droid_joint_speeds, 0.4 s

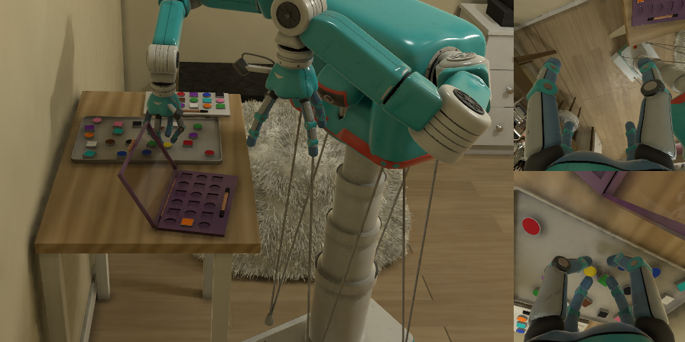R joints 59 75 -75 117 79 -72 104, 383 -335 53, -1 0 -100, 67 -74 -1, 32, tips 0 -23 123, 23 0 123, 0 23 123, -23 0 123. L joints 86 59 -46 101 -76 115 -26, 431 242 359, 0 0 -100, 0 -100 0, 126, tips 0 73 123, 73 0 123, 0 -73 123, -73 0 123. Torso joints 455. Base. Camera 1069 1075 911, -49 -70 -52, -84 54 6

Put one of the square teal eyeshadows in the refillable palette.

[0.03, -0.09, 0.08, -0.83, 0.27, 0.00, -0.66, 0.74, 0.000, 0.000, 0.000, 0.000, 0.000, 0.000, 0.000, 0.000, 0.000, 0.000, 0.000, 0.000, 0.00, 0.00, 0.00, 0.00, 0.00, 0.00, 0.00, 0.00, 0.000, 0.000, 0.000, 0.000, 0.000, 0.000, 0.000, 0.000, 0.000, 0.000, 0.000, 0.000, 0.000, 0.000, 0.000, 0.000]
